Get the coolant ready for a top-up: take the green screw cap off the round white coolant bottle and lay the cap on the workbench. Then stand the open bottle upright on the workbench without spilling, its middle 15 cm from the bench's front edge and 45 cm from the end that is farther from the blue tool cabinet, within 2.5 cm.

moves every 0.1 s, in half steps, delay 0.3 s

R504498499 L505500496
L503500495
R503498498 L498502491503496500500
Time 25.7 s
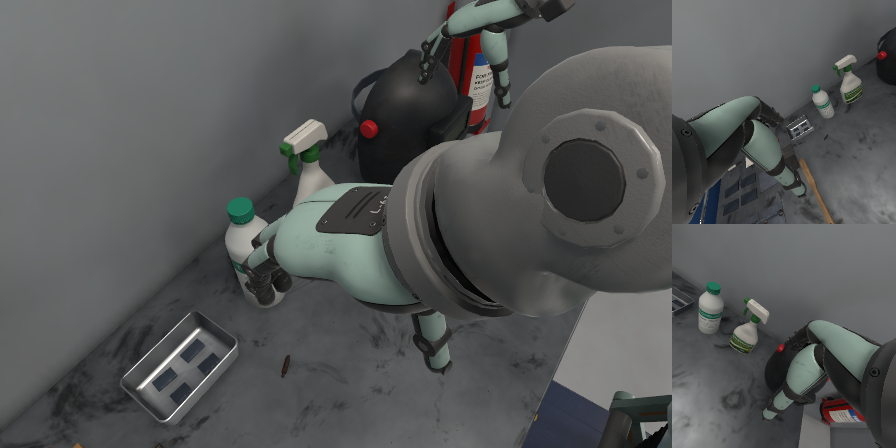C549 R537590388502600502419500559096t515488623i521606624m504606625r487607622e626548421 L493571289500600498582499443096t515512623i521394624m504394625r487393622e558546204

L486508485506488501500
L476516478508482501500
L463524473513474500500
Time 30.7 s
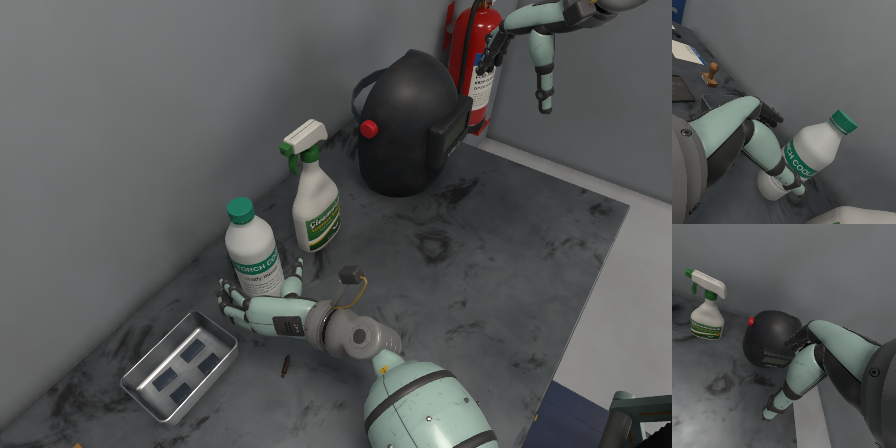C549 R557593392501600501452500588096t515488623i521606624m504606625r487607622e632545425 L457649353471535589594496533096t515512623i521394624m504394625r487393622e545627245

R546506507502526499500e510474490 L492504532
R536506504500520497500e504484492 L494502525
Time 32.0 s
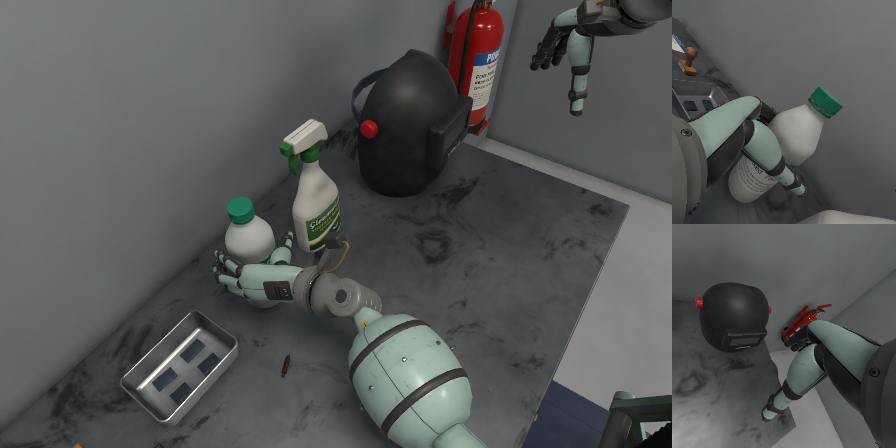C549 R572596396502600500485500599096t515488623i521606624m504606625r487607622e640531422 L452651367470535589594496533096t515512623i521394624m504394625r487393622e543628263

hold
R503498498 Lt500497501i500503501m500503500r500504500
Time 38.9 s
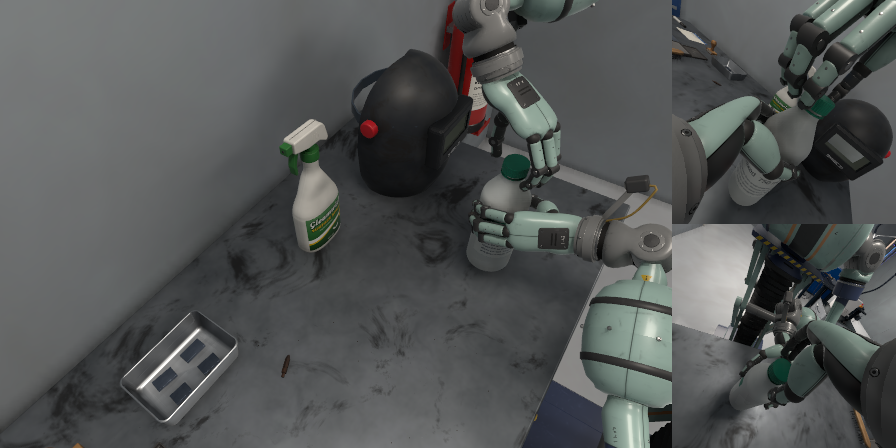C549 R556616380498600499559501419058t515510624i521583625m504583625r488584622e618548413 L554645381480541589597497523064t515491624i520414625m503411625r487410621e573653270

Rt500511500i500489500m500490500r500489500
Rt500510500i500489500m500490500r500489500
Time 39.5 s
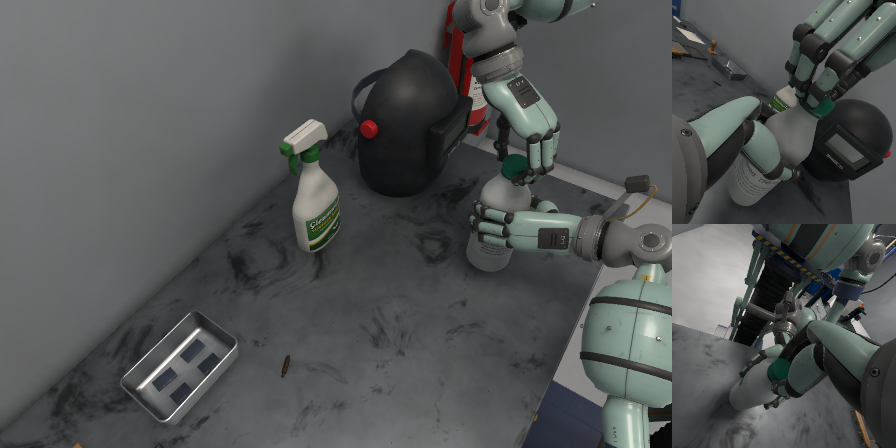C549 R556616380498600499559501419032t515522625i521570626m504569626r488568622e618548413 L554645381480542589597497523064t515491624i520414625m503411625r487410621e573653270

Rt502529491i499486496
R504498499500494500500t502524493m500494497
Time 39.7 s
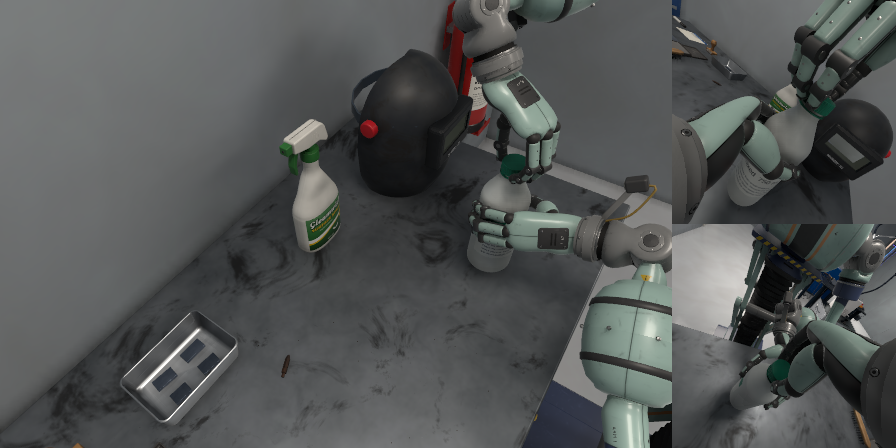C549 R556616380498600499559501419033t515520625i521569626m504567626r488565622e618548413 L554645381480542589597497523064t515491624i520413625m503411625r487410621e573653270

R504498499500480500500t502524493i499483495m501491497r500498500 L502496496500506500500
R503498498500468500500 L502496496500510500500
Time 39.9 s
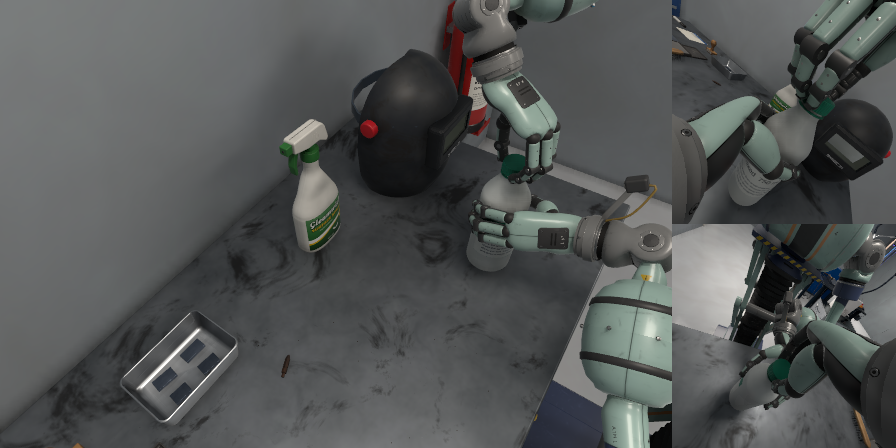C549 R556616380498600499559501419030t515524624i521570626m504568626r488564622e618548413 L554645382480542589597497523064t515491624i520414625m503411625r487410621e573653270

R503498495501460502500t501525492i500481495 L499494496500512500500
R503498498501452502500t499529490i500480494 L499494496500514500500
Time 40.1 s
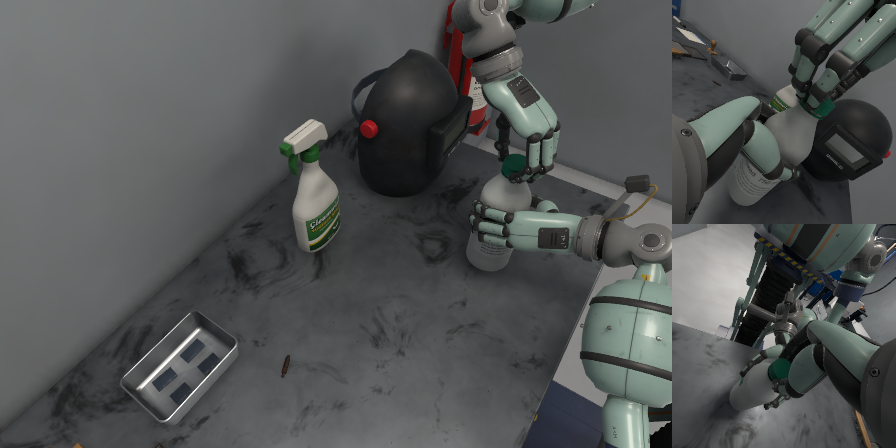C549 R556616380498600499562501421030t515525624i521570626m503569625r488564622e617549413 L554645382481541589597497523064t515491624i520414625m503411625r487410621e573653270

R504496499500442500500t497532488i500478493m501492497 L499494496501516502500
R507498499502426499500t493533488i500476493 L502494496500520500500
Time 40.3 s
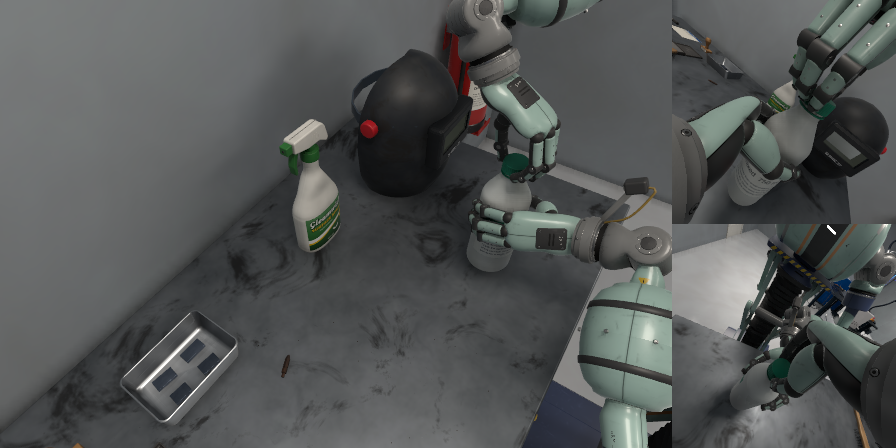C549 R556616380498600499571500430029t519524624i520570626m504567625r488562622e615549411 L554645382484542590598497519064t515491624i520414625m503412625r487410621e572652268

R507498499503408500500t491532488e459528451 L501496494500522500500e457472475
R505498496503396500500e466546466 L499494493500524500500
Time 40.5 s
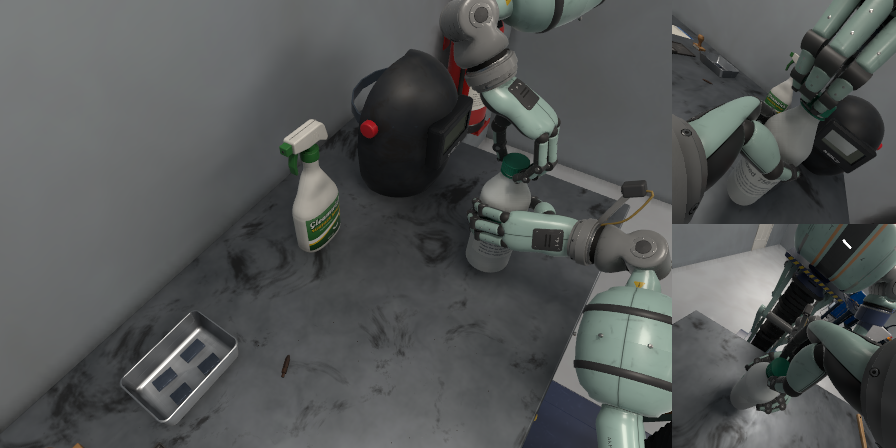C549 R556616379498600498583501444028t523525624i520570626m504566625r488562622e613550409 L554645382488542590599497514064t514492624i520414625m503412625r487410621e570651267

R503498495501392502500i499477492m501489496 L502494493500524500500
R503498498500394500500 L502496496502522499500
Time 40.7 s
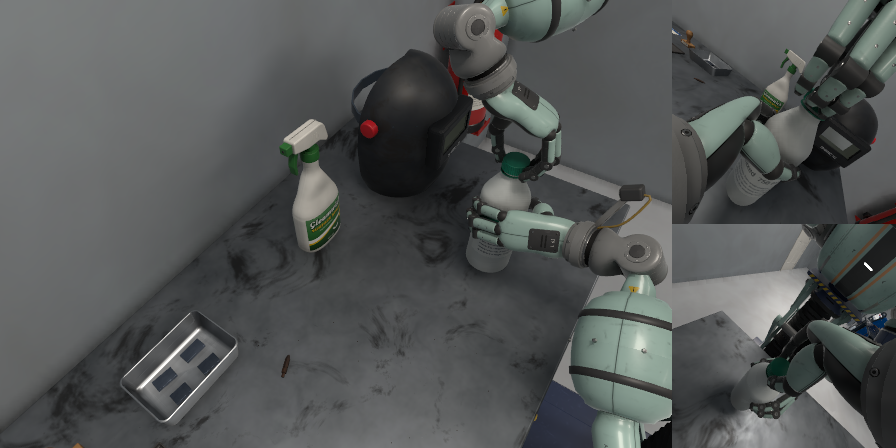C549 R556616379499600498595501469028t520525624i521570626m504567625r488562622e610551405 L554645382494542591600497507064t514492624i520414625m503412625r487410621e568650264

R504496499503394500500t504532488e493500488 L502494499502522499500
R503498498501392502500e502480493 L502496496500522500500
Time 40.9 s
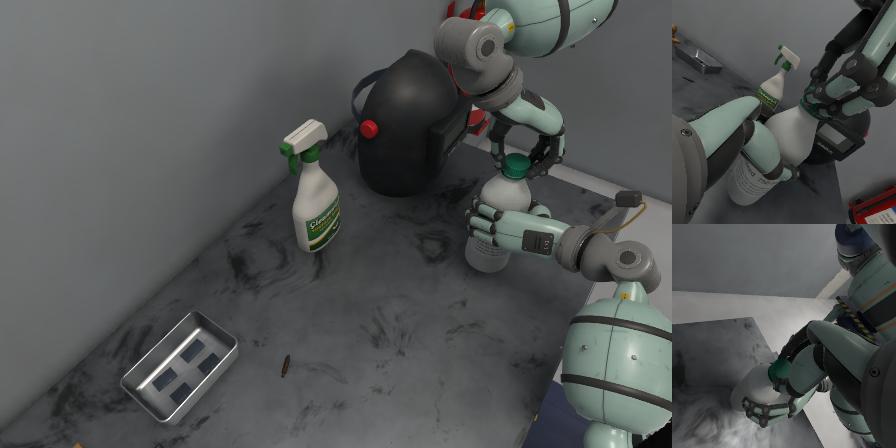C549 R556616378499600498600501508029t513526624i522570626m504569626r488562622e608553402 L554645382502542591600497499064t514492624i520414625m503412625r487410621e564647261

R503498498500392500500e514446492 L501496494500522500500
R504496499502394499500 L499496496500522500500
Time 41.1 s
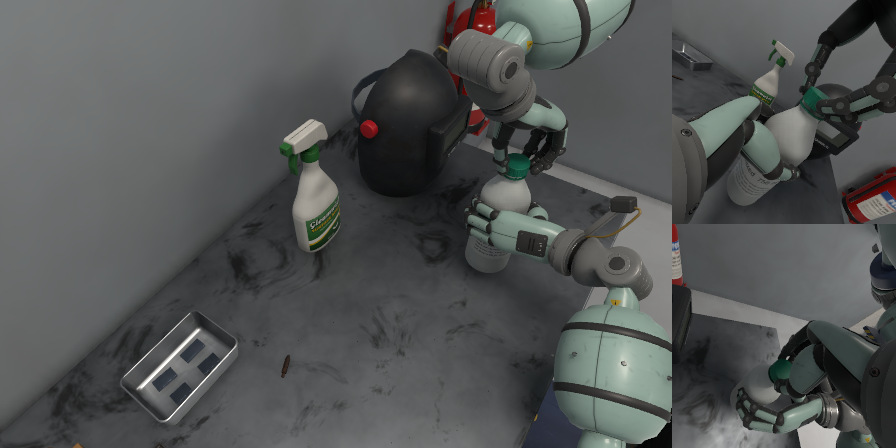C549 R556616378500600498589501545029t511525624i522569626m504569626r488562622e607553401 L555645382509541591600497491064t514492624i520414625m503412625r487410621e562645257

R504496499502394499500t506532488i498478493e529466521 L499496496500522500500
R504500499500394500500 L502498496498522501500
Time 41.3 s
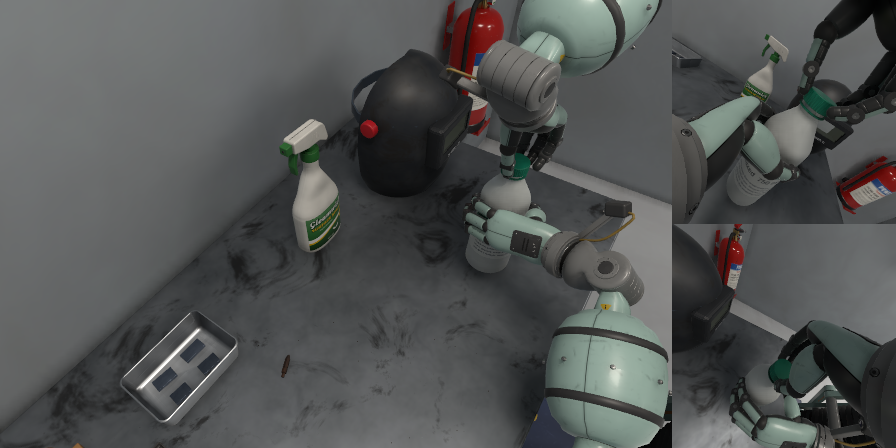C549 R556616377501600498565501576029t512525624i522569626m504569626r488562622e608551401 L555645382516541590599497484064t514491624i520414625m503412625r487410621e559642255

R504498499500394500500e543500558 L500496497500522500500
R504496499500394500500 L500494497500522500500
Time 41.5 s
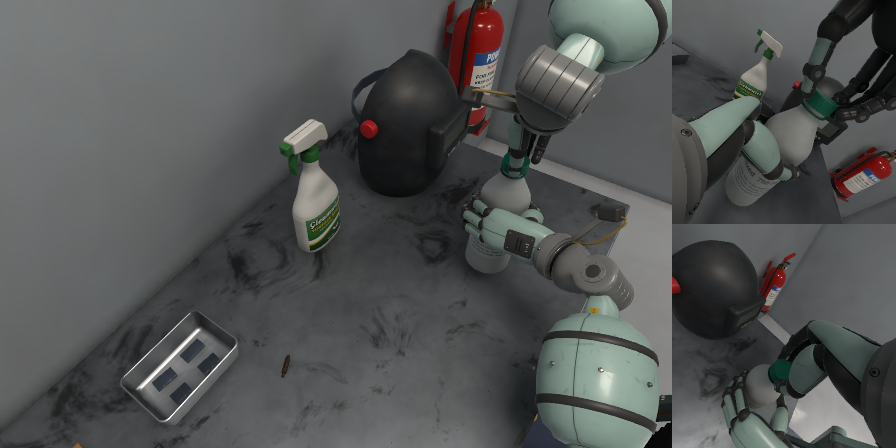C549 R557615377502600499531500595029t512525624i522569626m504569626r488562622e610543401 L555645383523541588597497476064t514492624i520414625m503412625r487410621e556639252

R506498498500394500500 L500496497501522502500
R505498496500394500500 L502498496501522502500
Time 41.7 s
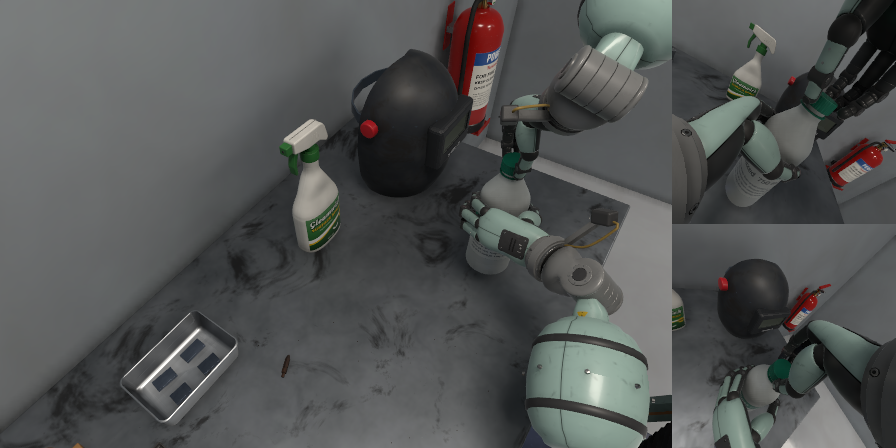C549 R557616377502600500493500600029t514525624i521569626m504568625r488562622e615540404 L556645383530542586595497468064t515491624i520414625m503412625r487410621e553637251

R505498496500394500500 L502496496500520500500
R504498499498396501500e571528569 L500496497498520501500e462454507
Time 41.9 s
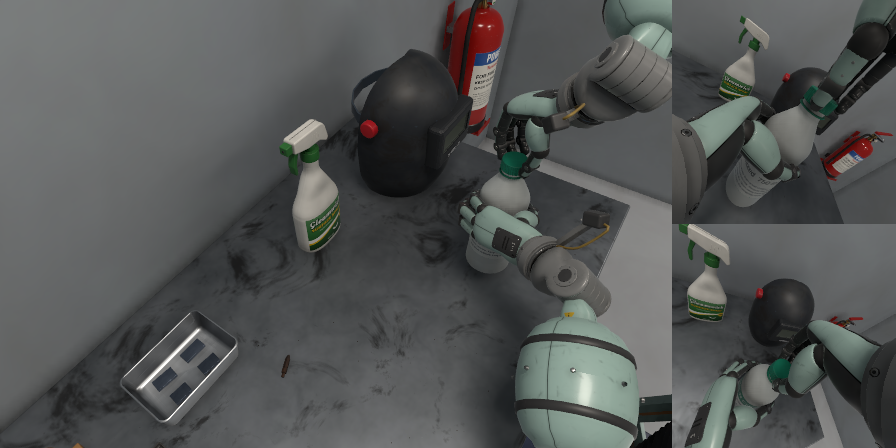C549 R558615377502600501455500589029t515525624i521569626m504568625r488562622e620539411 L556645383537542583592496461064t515491624i520414625m503412625r487410621e550633249

R504498499498402501500 L500496497498520501500t502465494i501519499
R504498499498408501500 L499494496500518500500
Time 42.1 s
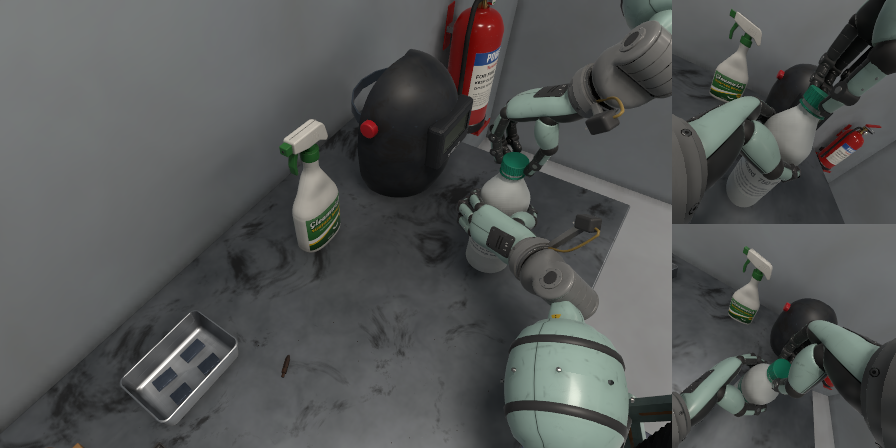C549 R558615377502600502425500566029t515525624i521569626m504568625r488562622e627539418 L556645383543541580589497454064t515491624i520414625m503412625r487410621e547630248

R504500499497422500500 L499496496500514500500
R504498499499430498500 L499496496501512502500
